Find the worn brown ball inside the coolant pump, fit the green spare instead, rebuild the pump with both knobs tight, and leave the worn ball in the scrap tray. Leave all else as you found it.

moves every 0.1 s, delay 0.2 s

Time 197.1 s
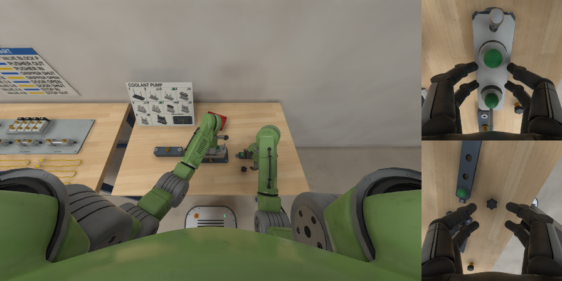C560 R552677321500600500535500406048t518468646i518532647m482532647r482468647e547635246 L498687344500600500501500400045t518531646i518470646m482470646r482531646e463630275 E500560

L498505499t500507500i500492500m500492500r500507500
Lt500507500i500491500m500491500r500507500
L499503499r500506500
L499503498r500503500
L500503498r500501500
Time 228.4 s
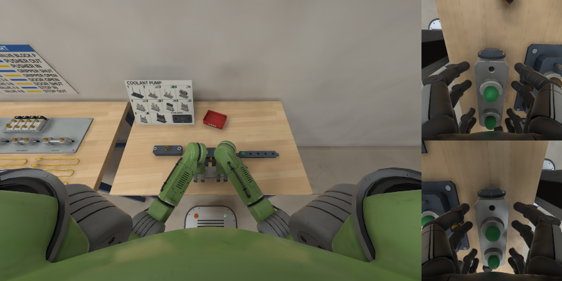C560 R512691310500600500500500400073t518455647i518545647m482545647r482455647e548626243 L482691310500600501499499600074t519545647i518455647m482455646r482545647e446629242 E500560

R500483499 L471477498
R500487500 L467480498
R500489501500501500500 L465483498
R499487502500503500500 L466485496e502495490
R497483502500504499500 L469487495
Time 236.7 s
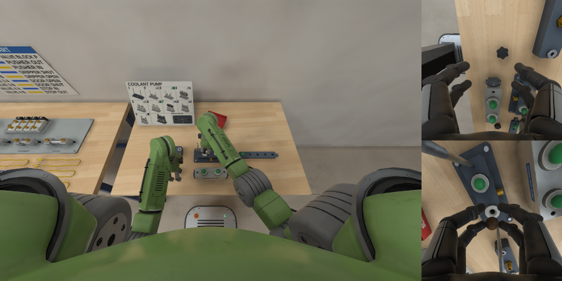C560 R494684342500600500467500406018t518483646i518517647m482519647r482481647e531619274 L454676308500600501499499600074t519545647i518455647m482455646r482545647e447623232 E500560

R502498500500501501500m500492498
R503496501501503501500r500507497
R505494504501505501500
R506493506501506502500m500492498
R507492510502508503500r500508498
R508491513503510504500
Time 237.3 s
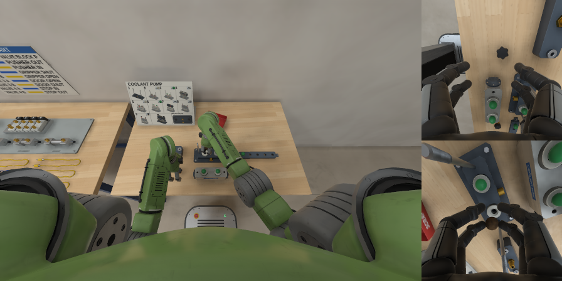C560 R495683343499600501463500407018t518483646i518517647m482519647r482481647e532618274 L454677308500600501499499600074t519545647i518455647m482455646r482545647e447623232 E500560

R509492517503512504500m500491497
R508493520503514505500
R507493522504515505500
R506494524504516506500m500491497r500509497
R506495527505517506500
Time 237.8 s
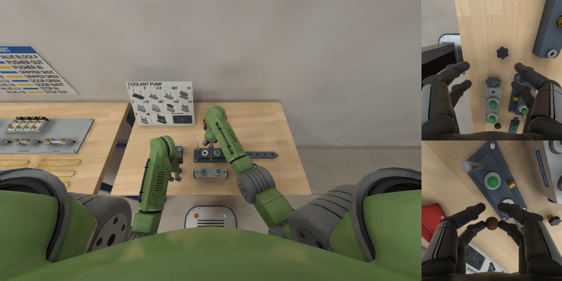C560 R499679351493600506445501416018t518483646i518517647m482519647r482481647e534617277 L454676308500600501499499600074t519545647i518455647m482455646r482545647e447623232 E500560

R506496528505517506500
R506498528505517506500m500490497
R505499529505517506500r500510497
R505500529505516506500
R505501529505516506500
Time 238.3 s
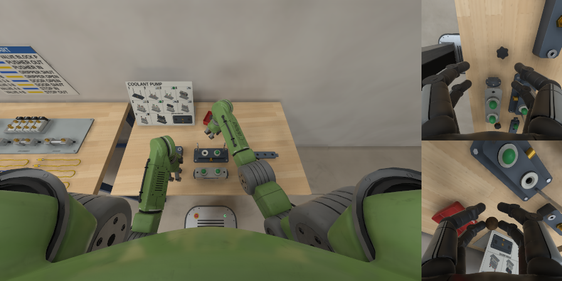C560 R502677366485598516422499437018t518483646i518517647m482518647r482481647e535616283 L454676308500600501499499600074t519545647i518455647m482455646r482545647e447623232 E500560

R505504529505517505500m500490496
R504505529505517505500r500511496
R502506529505517506500
R501506530505517506500
R500508529505517506500
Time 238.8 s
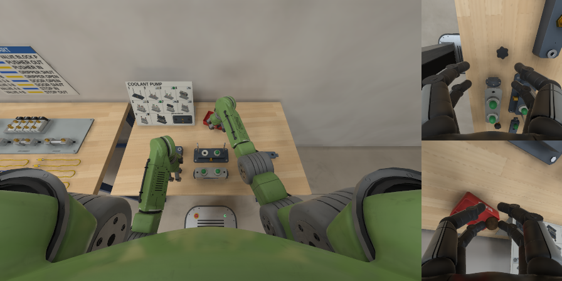C560 R504679383482594529407494463018t518483646i518517647m482518647r482481647e535615290 L454676308500600501499499600074t519545647i518455647m482455646r482545647e447623232 E500560

R501509528505517506500m500489496
R501512526505516506500r500511496
R501514524505516505500
R501516520504515505500
R501516516504513505500r500512496
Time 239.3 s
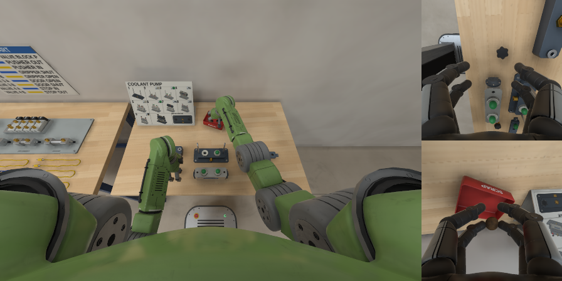C560 R504684399483590541401485492018t518483646i518517647m482518647r482482647e533613300 L454676308500600501499499600074t519545647i518455647m482455646r482545647e447623231 E500560

R501515512504511504500
R501514508503509503500m500488496
R500511504502507502500
R500508502502505501500
R500505500502503501500
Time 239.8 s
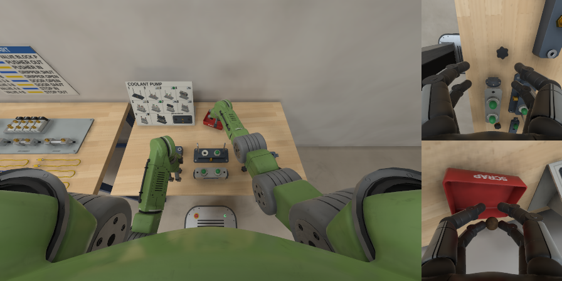C560 R505692408486586549404477514018t518483646i518517647m482518647r482482647e531612307 L454676308500600501499499600074t519545647i518455647m482455646r482545647e447623231 E500560

R500502499
Rr500513496
R500498499500500500500
Rm500487496
hold
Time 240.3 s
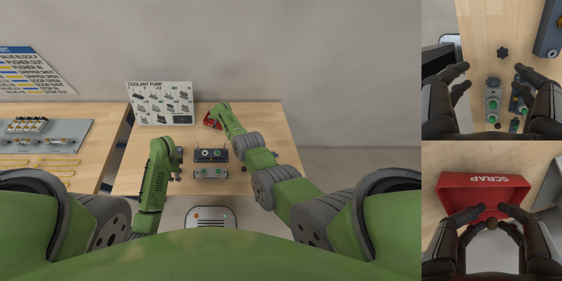C560 R505695409487585552405475518018t518483646i518517647m482518647r482482647e531612308 L454676308500600501499499600074t519545647i518455647m482455646r482545647e447623231 E500560

R501499499
R501499499m500487496
R500502499
R500505500
R500508500
R500510501m500486496r500514495
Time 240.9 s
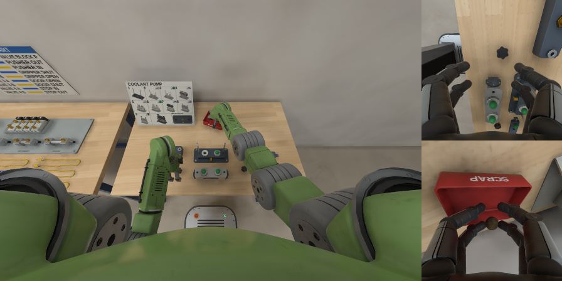C560 R505696410487585552405475518018t518483646i518517647m482518647r482482647e530611308 L454676308500600501499499600074t519545647i518455647m482455646r482545647e447623231 E500560

R500511500
R501508499
Rm500486495
R501500498
hold
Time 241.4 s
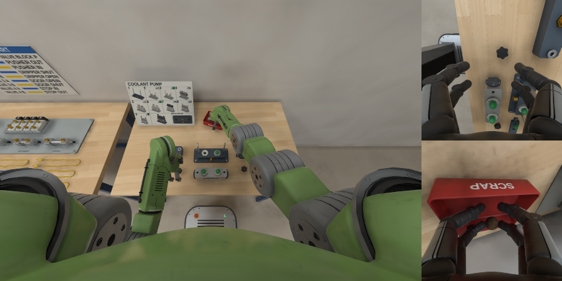C560 R505701410488585551405475518018t518483646i518517647m482518647r482482647e529608313 L454677308500600501499499600074t519545647i518455647m482455646r482545647e447623231 E500560

hold
Rm500486494
hold
Rr500515495
hold
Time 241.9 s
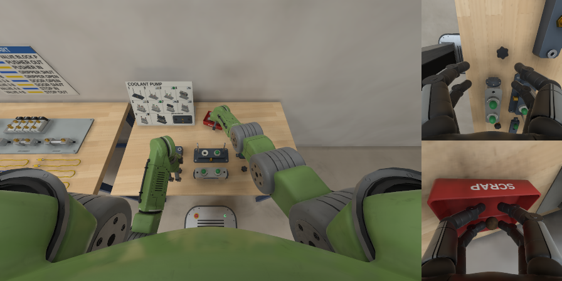C560 R505701410488585552405475518018t518483646i518517647m482518647r482482647e529607314 L454676308500600501499499600074t519545647i518455647m482455646r482545647e447623231 E500560

Rt500494500i500506500m500492495r500509495
Rt500491500i500509500m500496496r500505496
Rm500497496r500503496
Rm500498497r500502497
Rm500499498r500501498
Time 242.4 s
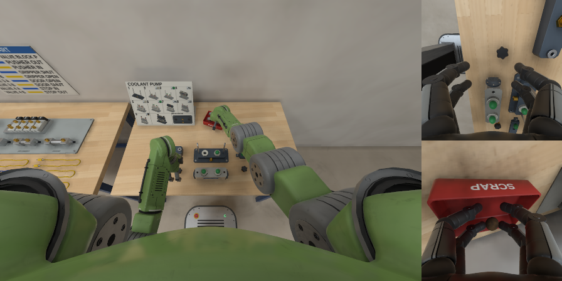C560 R505701410488585552405475518031t518476646i518523647m482519645r482481645e529607314 L454676308500600501499499600074t519545647i518455647m482455646r482545647e447623231 E500560

Rm500501500r500499500
Rm500502501r500499501
Rm500502501r500498501
Rm500504502r500496502
Rm500505502r500495502
hold
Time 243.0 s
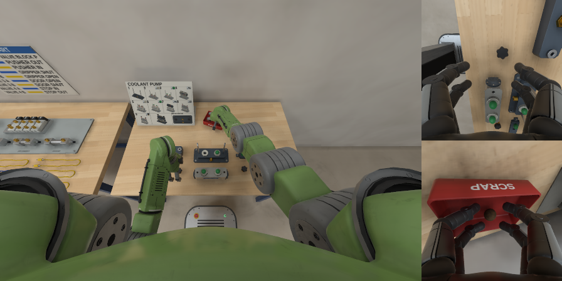C560 R505701410488585552405475518036t518474646i518526647m482521644r482479645e529607314 L454676308500600501499499600074t519545647i518455647m482455646r482545647e447623231 E500560

hold
hold
R501494498500498499500r500499500e502506495
R502489497499497499500
R504485495499495498500
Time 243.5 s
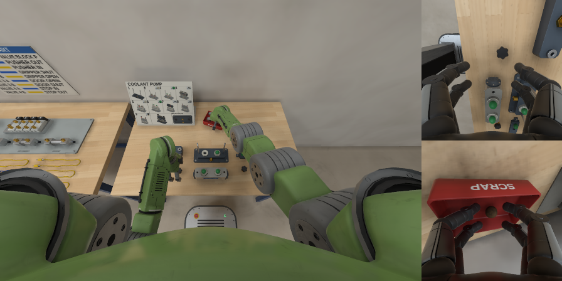C560 R505701410488585551405475518036t518474646i518526647m482526646r482475646e529607314 L454677308500600501499499600074t519545647i518455647m482455646r482545647e447623231 E500560

R506483493498493498500e507509488
R510480492498491497500 Le500502501
R514478491498489496500
R518478485497487496500
R521477479496485495500
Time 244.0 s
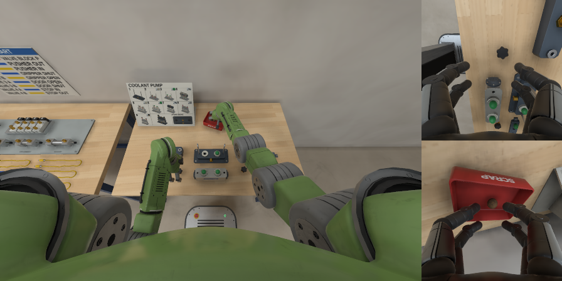C560 R508695408485587547402480506036t518474646i518526647m482526646r482474647e532615307 L454679308500600501499499600074t519545647i518455647m482455646r482545647e447625231 E500560

R524478474496484495500e514505481
R525481472496484494500
R526487470496484494500
R526492469495483494500
R525494469495483494500
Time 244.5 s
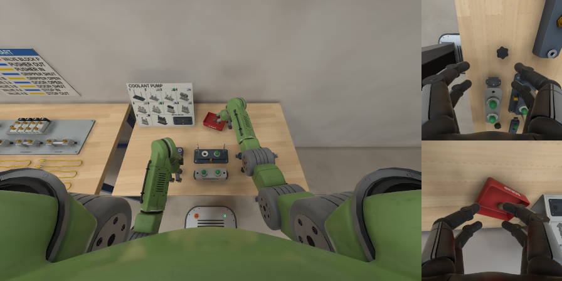C560 R519685395482591537403489480036t518474646i518526647m482526646r482474647e540620297 L454680308500600501499499600074t519545647i518455647m482455646r482545647e447626231 E500560

R525494470495483494500
R525495469495483494500
R524496468495483494500
R523498467495483494500e506499485
R521500466495483494500
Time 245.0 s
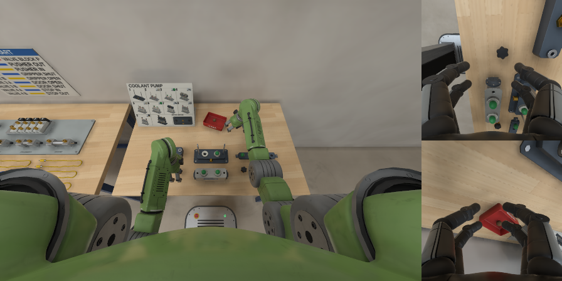C560 R533682379483595525413497451036t518474646i518526647m482526646r482474647e545624287 L454680308500600501499499600074t519545647i518455647m482455646r482545647e447626231 E500560

R521502466495483494500
R520504466495483494500
R519508466495483494500
R518512466495483494500
R516514469495484494500
